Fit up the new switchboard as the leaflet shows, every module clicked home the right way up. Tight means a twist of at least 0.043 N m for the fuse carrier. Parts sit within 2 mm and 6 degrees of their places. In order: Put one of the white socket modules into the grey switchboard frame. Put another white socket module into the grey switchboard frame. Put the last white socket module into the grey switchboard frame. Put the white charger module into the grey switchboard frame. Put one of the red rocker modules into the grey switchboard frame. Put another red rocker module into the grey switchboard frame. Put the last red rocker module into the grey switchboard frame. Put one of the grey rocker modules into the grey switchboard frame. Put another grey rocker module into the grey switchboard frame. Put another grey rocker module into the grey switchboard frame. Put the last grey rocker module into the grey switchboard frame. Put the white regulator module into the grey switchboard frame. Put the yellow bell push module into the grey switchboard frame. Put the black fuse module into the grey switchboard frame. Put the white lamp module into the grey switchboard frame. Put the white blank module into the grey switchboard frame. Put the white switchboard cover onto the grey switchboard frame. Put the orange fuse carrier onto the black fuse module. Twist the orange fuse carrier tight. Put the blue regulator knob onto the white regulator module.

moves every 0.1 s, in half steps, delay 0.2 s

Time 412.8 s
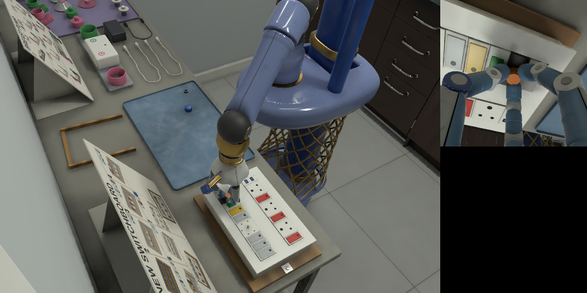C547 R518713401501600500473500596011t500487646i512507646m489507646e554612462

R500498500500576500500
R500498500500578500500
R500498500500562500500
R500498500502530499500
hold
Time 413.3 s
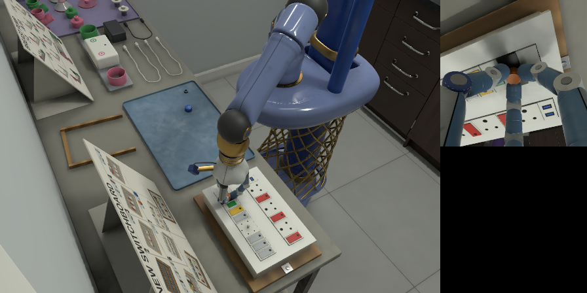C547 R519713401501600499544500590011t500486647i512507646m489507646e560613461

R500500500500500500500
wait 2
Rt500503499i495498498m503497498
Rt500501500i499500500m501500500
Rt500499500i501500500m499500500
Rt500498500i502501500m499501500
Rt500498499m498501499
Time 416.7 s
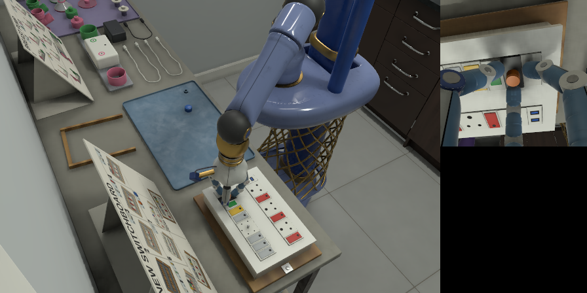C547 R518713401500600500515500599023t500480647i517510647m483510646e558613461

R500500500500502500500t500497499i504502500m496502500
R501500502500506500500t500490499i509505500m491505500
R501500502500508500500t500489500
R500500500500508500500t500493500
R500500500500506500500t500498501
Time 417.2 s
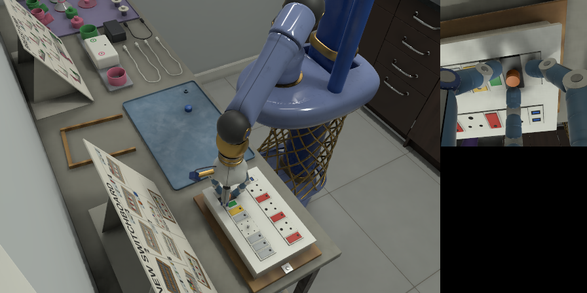C547 R518714401500600500518500598034t500475646i522512647m479512646e558613461

R500498500500506500500
R500498500500508500500
R500500500500508500500
R500500500500508500500
R500500500500508500500
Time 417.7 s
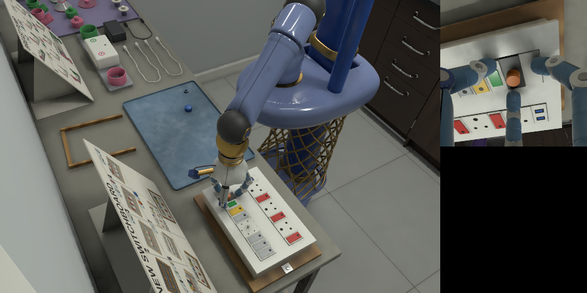C547 R518713401500600500525500597043t500471647i526515647m474515647e558613461

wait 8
Rt500500499
hold
hold
hold
Rt500500501
hold
hold
hold
hold
R500500500500488500500
R500500500500464500500
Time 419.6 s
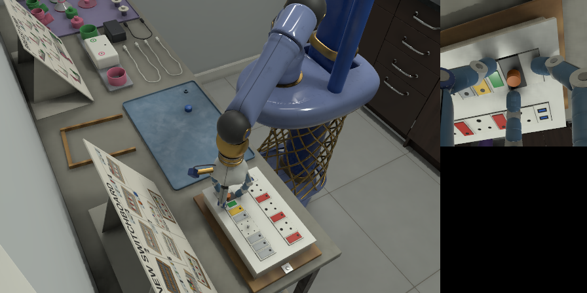C547 R518714401500600500529500596043t500471647i526515647m474515647e559613460

R503500501500448500500
R503500501500446500500
R500500500500446500500
R502500499500444500500t500499499
R505500502500520500500t500500499
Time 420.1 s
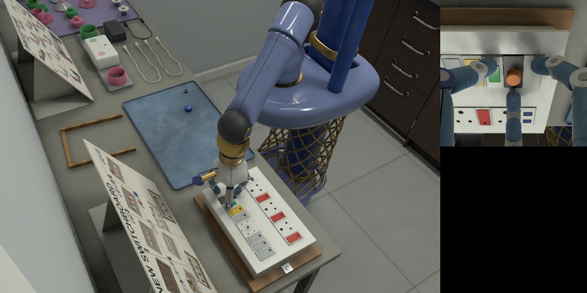C547 R518714401500600500495500600043t500471647i526515647m474515647e556612462

R510500502
hold
hold
hold
R500498500500504500500t500494501i505503500m495503500
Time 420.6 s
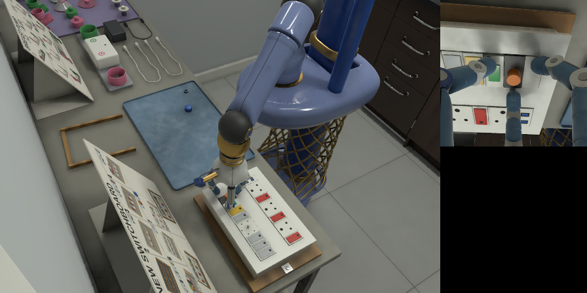C547 R518714401499600500494500600043t500470646i526515647m474515647e557612462

R500498500500508500500t500488501i509505500m491505500
R501500502500508500500t500490500
R501500502500508500500
R499500498500508500500
R499500498500508500500
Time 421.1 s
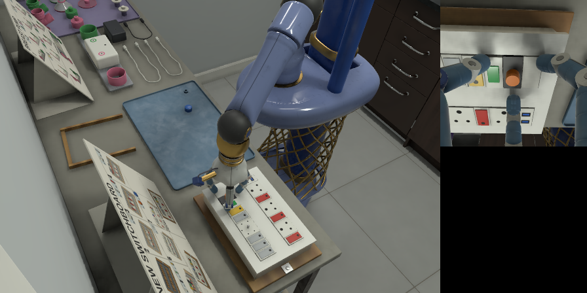C547 R518713401500600500499500600058t500463647i532519647m468519647e557612461

R500500500500508500500
R501498502500508500500
R500498500500506500500
R500500500500504500500
hold
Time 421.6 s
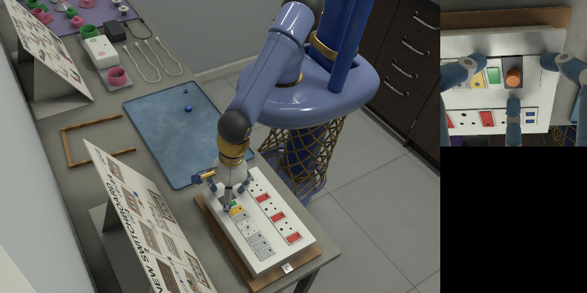C547 R518713401500600500506500600064t500460646i534520647m466520647e557613461

hold
hold
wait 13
R500500500500486500500
R500500500500464500500
R503498501500448500500
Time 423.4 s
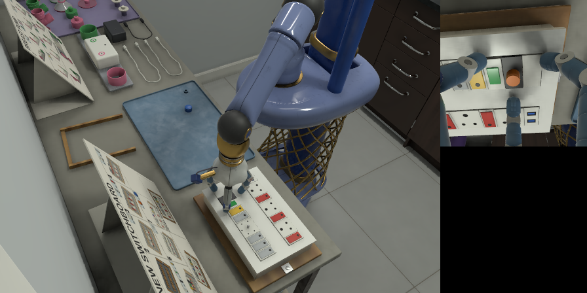C547 R518714401500600500507500600064t500460646i534520647m466520647e558613461

R507500501500442500500t500501500
R509502501500440500500
R511502500501436497500t500503500
R510500504502520499500 B500500500
R517500510502546499500
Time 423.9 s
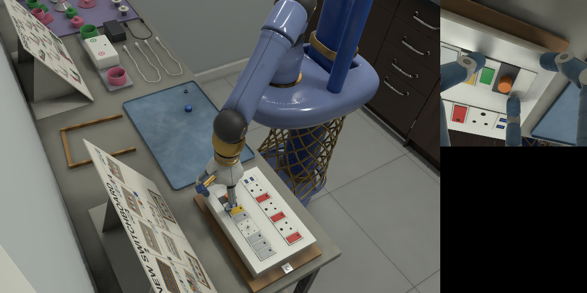C547 R514713400498600499461500592064t500459646i534520647m466520647e554612463

Rt500502500
R503500501
hold
R504500500500506500500
R503500501499522498500
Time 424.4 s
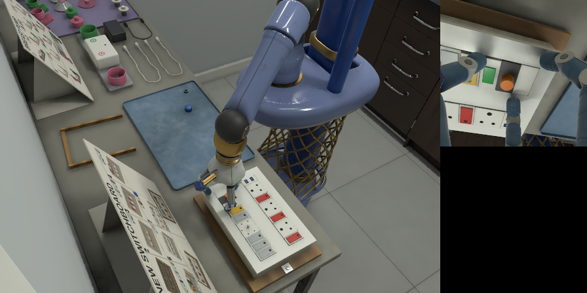C547 R515713400498600499475500597064t500459647i535520647m466520647e555612462

R503500501499534498500t500502500
R501500502500538500500t500501500
R501500502502536499500t500499500
R500500500502536499500
R498500501500528500500
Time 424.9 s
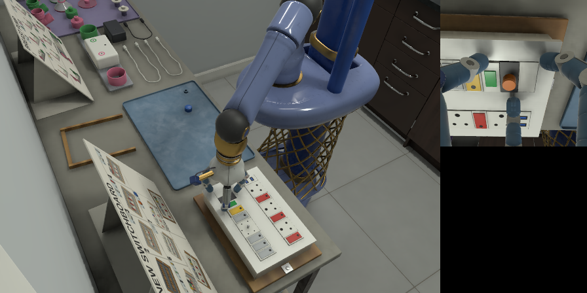C547 R516713401498600500501500600062t500462647i535520647m466520647e556612462

hold
R500498500500502500500
hold
hold
Rt500505500i495497500m504498500
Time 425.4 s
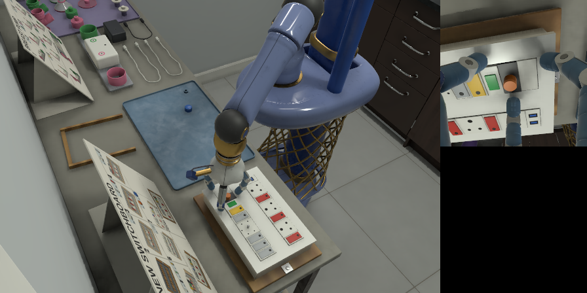C547 R516713401498600500517500598063t500460647i535520647m466520647e557613461

hold
Rt500505500m504498500
Rt500505500i495497500m504498500
Rt500505500i495497500m504498500
Rt500505500i495497500m504498500
Rt500505500i495497500m504498500
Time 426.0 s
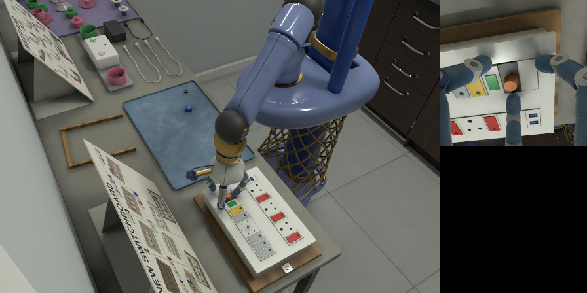C547 R516713401498600500517500599052t500466647i529517647m470518647e557613461

Rt500505500i495497500m504497500
Rt500505500i495497500m504497500
Rt500505500i495497500m504497500
Rt500505500i495497500m504498500
Rt500505500i495497500m504498500
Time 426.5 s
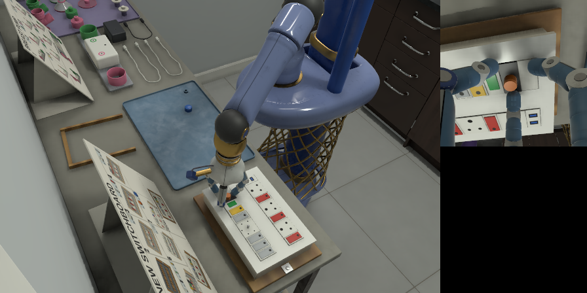C547 R516713401498600500517500599037t500474647i522512647m475514647e558613461

Rt500505500i495497500m504498500
Rt500505500i495497500m501500500
R500500500t500505500i495497500
Rt500505500i495497500
Rt500505500i494497500
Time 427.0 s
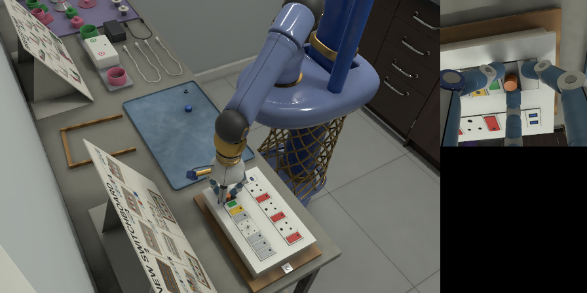C547 R516713401498600500517500599024t500482647i515508647m479512647e558613461

Rt500505500i494497500
Rt500505500i494497499
Rt500505500i494497499
Rt500505500
Rt500505500
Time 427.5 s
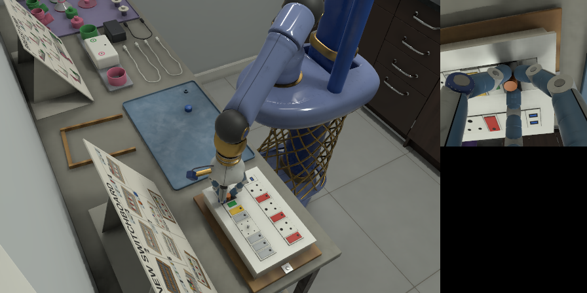C547 R516713401498600500517500599013t500489647i507504647m479512647e558613461

Rt500503498i496497497m504497498
Rt500505496i492494494m508495496
Rt500506496i491494494m509494496
Ri492494495m509495497
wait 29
Rt500503498i496497497m504497498
R502498499t500501500i499500500m501500500
R504496498499500498500t500499500i501500500m499501500
R506496500500500496500
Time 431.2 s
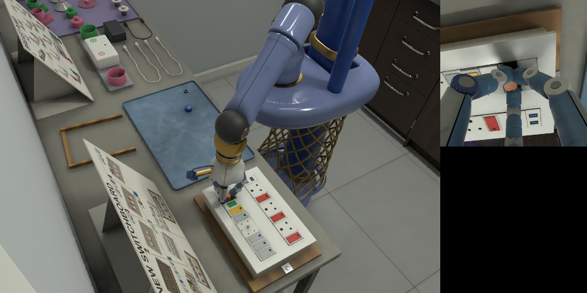C547 R516713401498600500517500599008t500492646i504504647m480512646e558613461

R509496501t500499499i500500499
R512496502t500501499i498500499m500499500
R512496502t500495499i503503499m495502500
R511496500t500486499i513509498m490505500
Rt500483499i516510497
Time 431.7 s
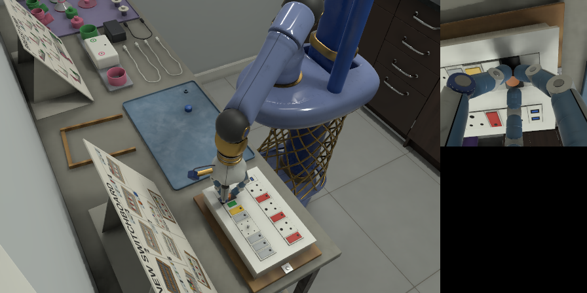C547 R517712401500600500517500598014t500489647i509505648m480512646e558613461

Rt500488500i515510497m494503500
Rt500497500i506503500m499500500
Ri500499501m502499500
Rm504498500
Rm504498500
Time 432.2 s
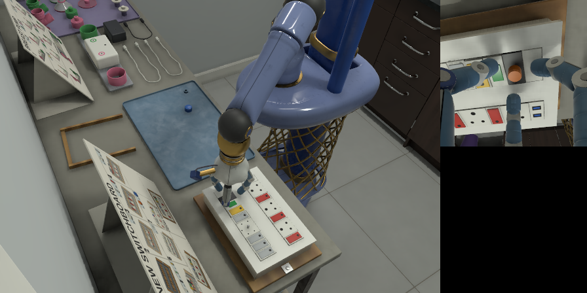C547 R519712400500600500517499599043t500473646i524515645m471517647e558612461

Rm504497500
Rm504497500
R501500502500496500500t500502500i498499500m502499500
R501500502500482500500t500504500i497498500m504498500
R500500500500466500500m504498500
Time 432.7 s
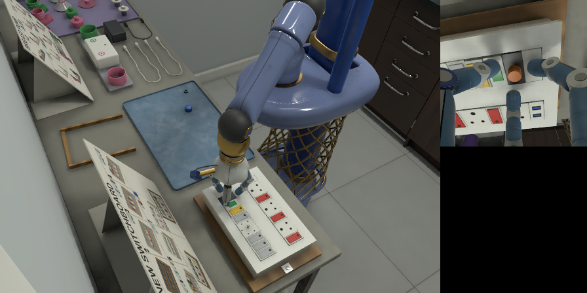C547 R519712400500600501517499599036t500475646i522513646m476513647e558612461

R498500501500448500500m504498500
R499500503500432500500t500502500i496498499m504498499
R501498502500416500500t500500501i499500500m501499500
R500498500500404500500t500502499i497498499m504498498
R498498501500400500500t500499501i501501501m500500501
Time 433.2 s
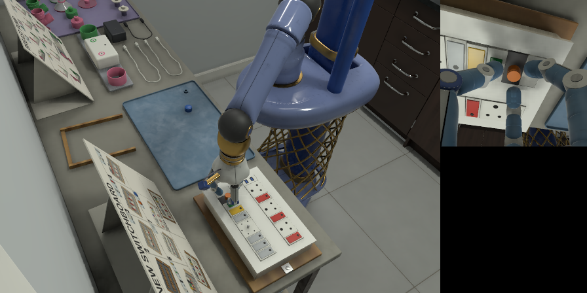C547 R519712401500600501469499595026t500479646i518510646m481511646e556611462

R498500501499398498500t500499500
R500500500499400498500
R500500500500400500500
R500500500500400500500
R500500500500398500500
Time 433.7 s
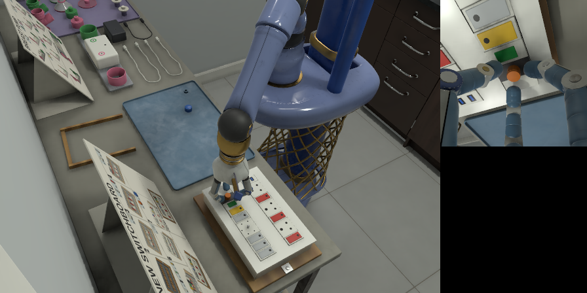C547 R518712400500600500404500528027t500478647i518511647m481511647e549610465

R498500501500398500500
R498500501499400498500
R500498500499400498500
R500498500500398500500
R500500500500400500500
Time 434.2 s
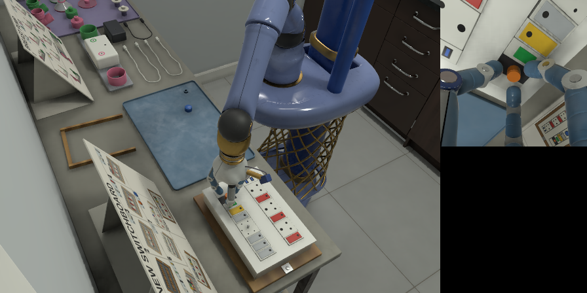C547 R519712400500600500423500436027t500478647i518511647m481511647e542610468

R498500501500400500500
R500500500500398500500
R501500502500400500500
R500500500500400500500
R499500498500400500500
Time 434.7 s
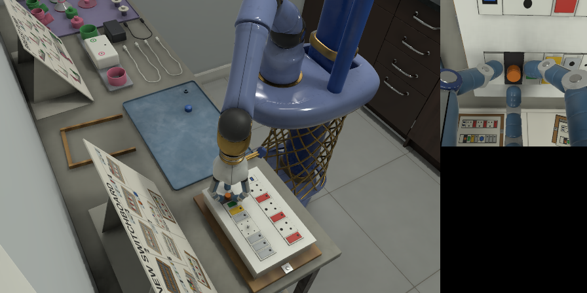C547 R519712400500600499511499401027t500478647i518511647m481511647e535611470

R502500499500398500500
R502500499500398500500
R500500500500398500500
R499500503500404500500
R501500502500414500500
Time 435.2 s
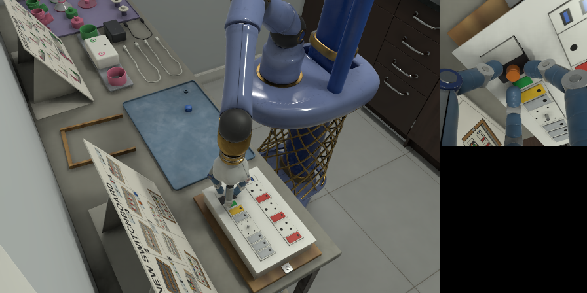C547 R519712400500600500589500454027t500478647i518511647m481511647e528613473

R500498500500426500500
R500498500500444500500
R498500501500462500500
R500500500500480500500
hold
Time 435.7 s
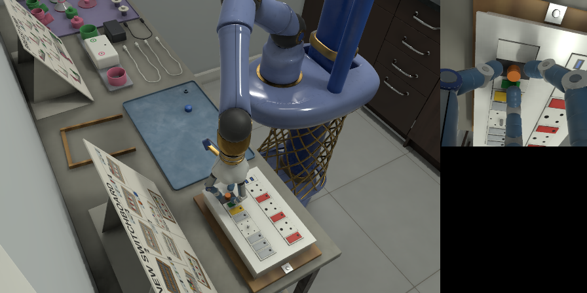C547 R519712401501600500598499522027t500478647i518511647m481511647e523615474

hold
R500502500
R501504502
R499504503
hold
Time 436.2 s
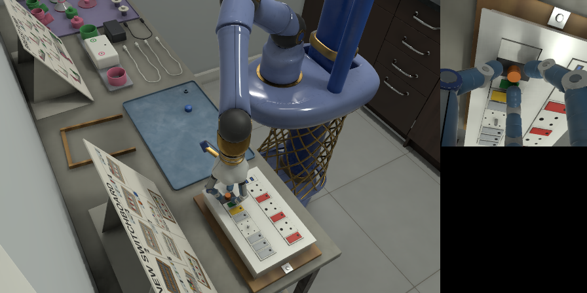C547 R519712401501600500596499527027t500478647i518511647m481511647e522616474

hold
R500500500t500503500i498498500m503498500
Rt500505500i496497500m505497500
Rt500505500m505497500
Rt500505500i495497500m506497499
Rt500505500i495498500m506497499
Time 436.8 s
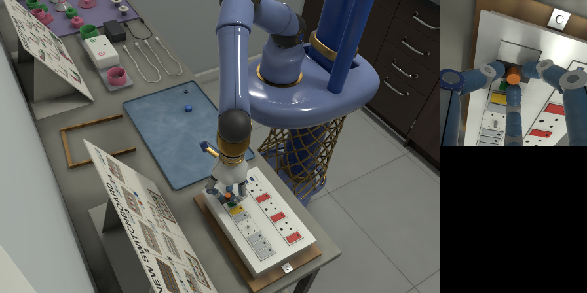C547 R519713401501600500596499527021t500481647i516509647m484509647e522616474

Rt500505500i495498500m505497500
Rt500505500i495497500m500499500
Rt500502499i497498498m504497498
Rt500505497i493496496m509495495
Rt500503497i495497496m508496495
Rm507496496
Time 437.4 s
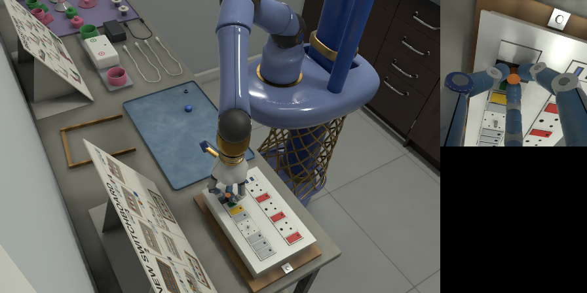C547 R519713401501600500596499527012t500486647i512507647m487507648e522616474

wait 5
R498498501
hold
hold
Ri496497498m506496497
Rt500504499i495497498m507496497
R498498501498504501500i494496497m508495496
R499500503498510501500t500505498
R501500502500516500500t500504498
R500500500502522499500t500505498
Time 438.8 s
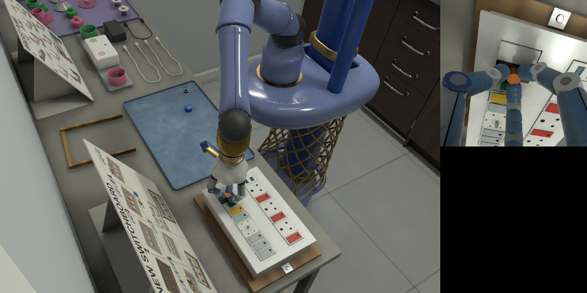C547 R519713401500600499597500525011t500486646i512507647m488508647e522616475

R500502500500526500500t500504498i495497497m507495496
R500502500500526500500t500503499i495498498m506495497
R498502501500526500500i495499498
R498502501500526500500
R500500500500526500500i494498497m506494496
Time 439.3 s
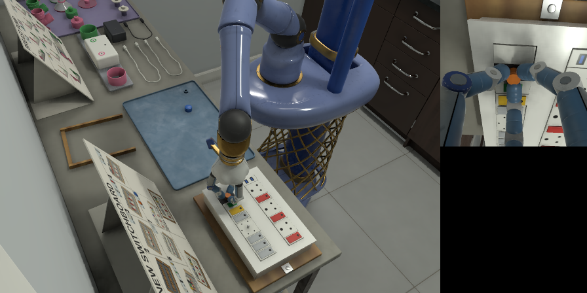C547 R519713401500600500600500503011t500487646i512506646m488508647e524615474

R500500500500528500500t500504498m507494496
R498502501500528500500i493497497m508493496
R498500501500526500500m508494496
R498500501500526500500i494497497m507494496
R500502500500526500500i493497496
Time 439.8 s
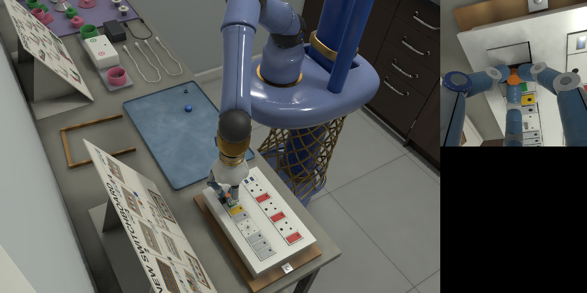C547 R519713401500600499597500476011t500487646i511507646m488508647e525614473

R500500500500526500500
R498500501500526500500i493497497
R498502501500526500500i494498498
R498500501500528500500t500503499i495498498m506495497
R500500500500528500500i494497497m506494496
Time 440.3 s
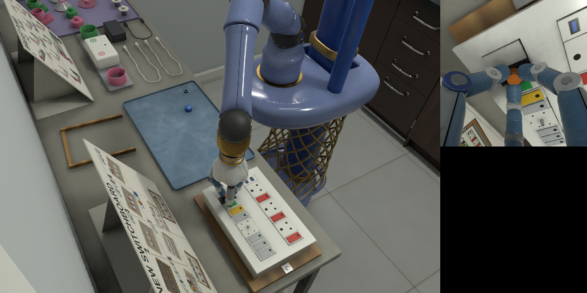C547 R519713401500600499588500453011t500487646i512507646m488508647e527613473

R500502500500526500500i493497497m507494496
R498502501500526500500t500504498
R498500501502528499500
R498500501502526499500
R500500500500526500500
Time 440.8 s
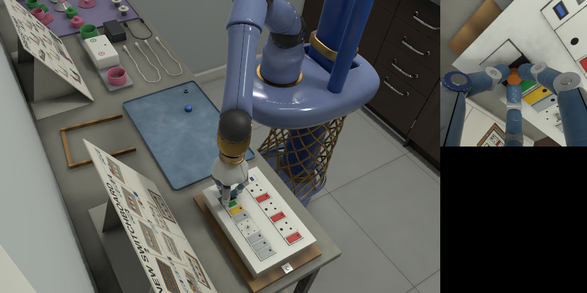C547 R519713401500600499572499431011t500487646i512507646m488507647e529613472

R500500500498526501500
R498502501500526500500m506494496
R498500501500528500500t500503499i494498498m505495497
R498500501500528500500i493497497m506494497
R498502501500526500500t500504498m507494496
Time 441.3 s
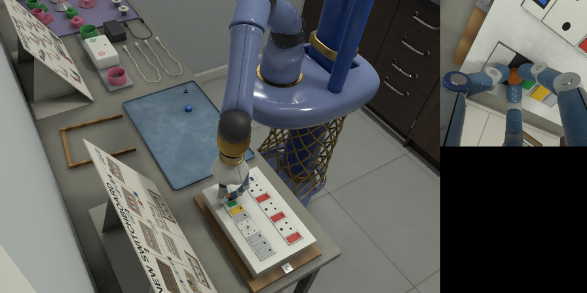C547 R519713400500600499552499415011t500487646i512507647m489507647e531612471

R500502500500526500500i492496496
R500500500500526500500
R498500501500526500500
R498502501500528500500i492497496
R498502501500526500500
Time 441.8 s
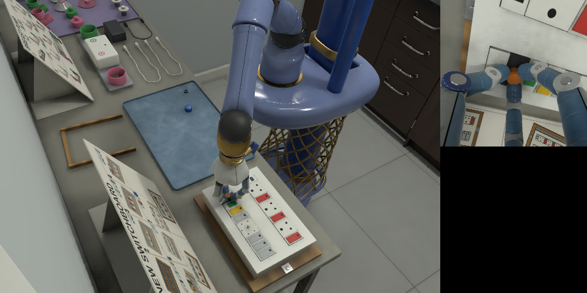C547 R519713400500600499529499404011t500487646i512507647m489507647e533611471

R498500501500526500500
R498500501500528500500
R498500501500526500500
R498500501500526500500
R498500501500526500500
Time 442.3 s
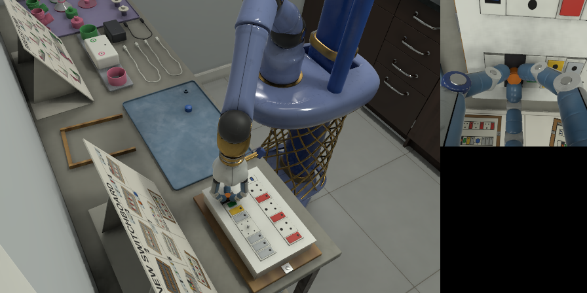C547 R519714400500600499502499400011t500487646i512507646m489507646e535611470

R500500500500526500500
R498500501500522500500
Rt500504499i493498497m505495497
Ri492497497m506494497
Ri492497496
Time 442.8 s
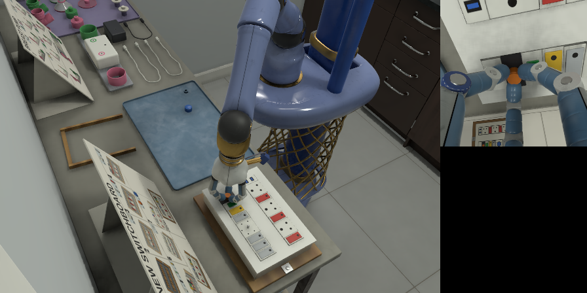C547 R519714400500600499480499402011t500486646i512507646m489507646e537611469

Rt500505498
R500502500500502500500
R501502502500508500500
R501500502500514500500
R500500500500522500500
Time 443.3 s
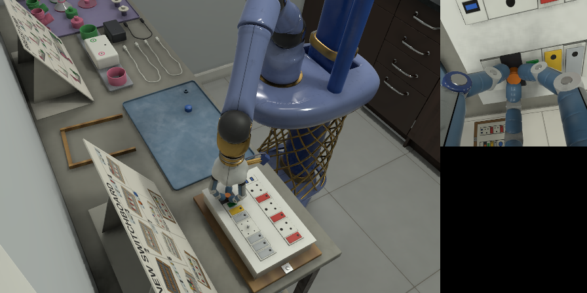C547 R519714400500600499478499402011t500486647i512507646m489507647e537611469

R500502500500526500500
R500502500500526500500t500504498i493497497m506496496
R500500500500526500500i493496497m506495496
R500500500500526500500m507495496
R500500500500528500500i493497497m505496497
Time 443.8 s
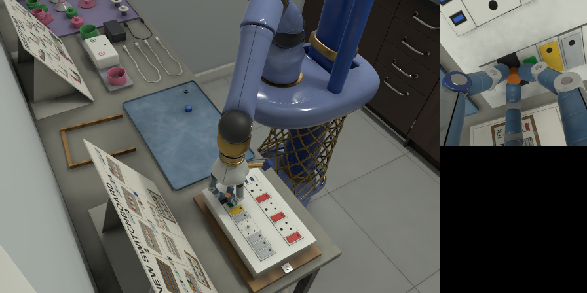C547 R519714400500600499457499410011t500486646i512507646m489507647e539611469

R501500502500528500500t500503499i495498498m504496498
R501502502500526500500
R500502500500526500500
R500500500500526500500t500504498i494498497m506496497
R500500500500526500500t500505498i493497497
